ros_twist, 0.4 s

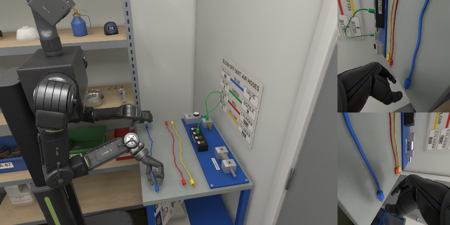R 358 -215 41, -9 -70 -71, 100 -5 -8, 13, tips 12 21 105, 13 57 105, 5 37 62, -8 34 55, -18 33 50. L 384 265 42, -1 70 -71, -100 6 7, 12, tips 13 -22 104, 13 -57 105, 5 -37 62, -8 -33 55, -18 -33 50. Base. Camera 276 -891 767, 18 85 -50, 97 -22 -3

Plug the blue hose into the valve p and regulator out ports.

right_twist: {linear: {x: 0.002, y: -0.003, z: -0.001}, angular: {x: 0.00, y: 0.00, z: 0.00}}
right_gripper: {position: 0.013}
right_thumb: {thumb_x: 0.000, thumb_y: 0.000, thumb_z: 0.000}
right_index: {index_x: 0.000, index_y: 0.000, index_z: 0.000}
right_middle: {middle_x: 0.000, middle_y: 0.000, middle_z: 0.000}
right_ring: {ring_x: 0.000, ring_y: 0.000, ring_z: 0.000}
right_little: {little_x: 0.000, little_y: 0.000, little_z: 0.000}
left_twist: {linear: {x: 0.001, y: -0.001, z: 0.000}, angular: {x: 0.00, y: 0.00, z: 0.00}}
left_gripper: {position: 0.013}
left_thumb: {thumb_x: 0.000, thumb_y: 0.000, thumb_z: 0.000}
left_index: {index_x: 0.000, index_y: 0.000, index_z: 0.000}
left_middle: {middle_x: 0.000, middle_y: 0.000, middle_z: 0.000}
left_ring: {ring_x: 0.000, ring_y: 0.000, ring_z: 0.000}
left_little: {little_x: 0.000, little_y: 0.000, little_z: 0.000}
cmd_vel: {linear: {x: 0.000, y: 0.000}, angular: {z: 0.000}}
